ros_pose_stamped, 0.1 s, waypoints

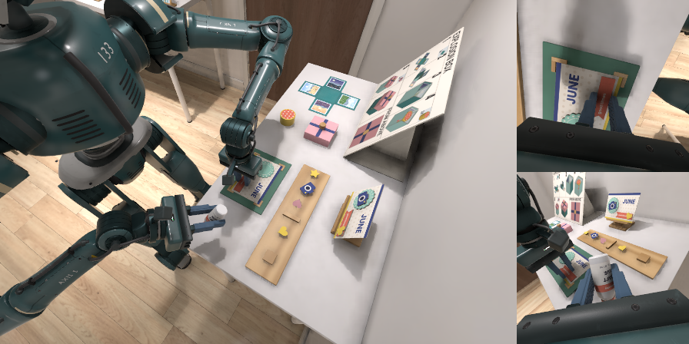R 389 -30 105, 58 70 -42, 77 -64 0, 29. L 355 127 19, 0 0 -100, -100 -1 0, 22. Base. Camera 589 -162 634, -28 46 -84, 86 50 -2
right_pose: {position: {x: 0.3887, y: -0.0300, z: 0.1049}, orientation: {x: -0.763, y: -0.359, z: -0.487, w: 0.227}}
right_gripper: {position: 0.0288}
left_pose: {position: {x: 0.3548, y: 0.1267, z: 0.0191}, orientation: {x: 0.710, y: -0.704, z: -0.001, w: 0.000}}
left_gripper: {position: 0.0216}
base: {forward: 0.0000, left: 0.0000, turn_left: 0.000}

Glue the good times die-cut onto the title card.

right_pose: {position: {x: 0.3888, y: -0.0300, z: 0.1049}, orientation: {x: -0.762, y: -0.359, z: -0.488, w: 0.227}}
right_gripper: {position: 0.0273}
left_pose: {position: {x: 0.3547, y: 0.1267, z: 0.0178}, orientation: {x: 0.711, y: -0.703, z: -0.001, w: 0.000}}
left_gripper: {position: 0.0366}
base: {forward: 0.0000, left: 0.0002, turn_left: 0.000}
